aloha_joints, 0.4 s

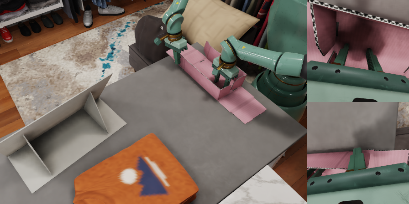R joints 110 46 -125 81 -80 66 4, 572 -277 31, 0 26 -97, 0 -97 -26, 0. L joints 94 -4 -102 73 113 -93 106, 492 -63 15, 1 0 -100, -1 -100 0, 45. Torso joints 254. Base. Camera 1216 447 925, -36 -51 -78, -82 57 0
[1.643, -0.073, -1.773, 1.274, 1.972, -1.629, 1.849, 0.41, 1.927, 0.810, -2.179, 1.412, -1.394, 1.145, 0.062, 0.00, 0.254, 0.000, 0.000, 0.000]

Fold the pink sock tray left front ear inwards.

[1.630, -0.077, -1.779, 1.264, 1.962, -1.622, 1.843, 0.41, 1.958, 0.881, -2.197, 1.584, -1.469, 1.101, 0.190, 0.00, 0.255, 0.000, 0.000, 0.000]
